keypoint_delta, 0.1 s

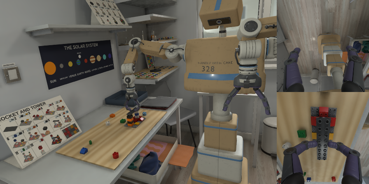R -86 489 1242, -1 100 0, 89 0 -46, 25, tips 0 -22 130, 0 20 131. L 397 311 699, 0 100 0, -88 0 48, 126, tips 0 75 146, 0 -74 147. Base. Camera 591, -3 27 96, 100 10 0

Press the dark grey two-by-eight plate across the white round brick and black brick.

R500502500514501492487501507t500503499i500496498 L500500500500500500500500500
